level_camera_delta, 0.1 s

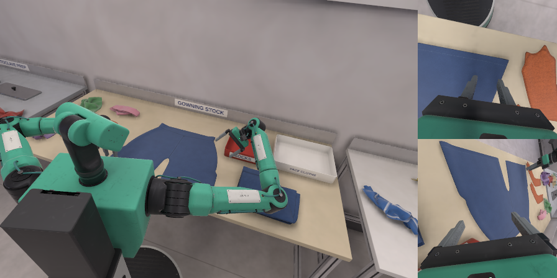R 138 768 902, -70 72 -1, -68 -66 30, 110. L -475 853 886, 0 100 1, -95 0 31, 46. Base. Camera 901, 4 62 78, 100 -7 0

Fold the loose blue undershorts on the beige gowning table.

R460524541494497513500 L500500500 B500500500
